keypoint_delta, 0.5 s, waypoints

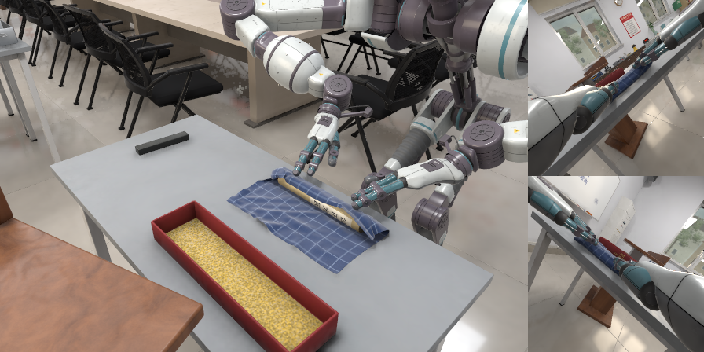R 134 605 930, -17 92 -34, -42 -39 -82, 35, tips 72 128 92, 38 177 120, 6 189 126. L 292 603 750, -36 92 -13, 87 38 30, 33, tips 72 -128 92, 37 -174 124, 7 -189 126. Base. Camera 1363, -1 55 84, 100 2 0

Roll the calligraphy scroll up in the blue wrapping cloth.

R503501502500498499504503506t499500500i500499500m500497504 L503501502499499499507504502t500500500i500501500m499501502 B500500500
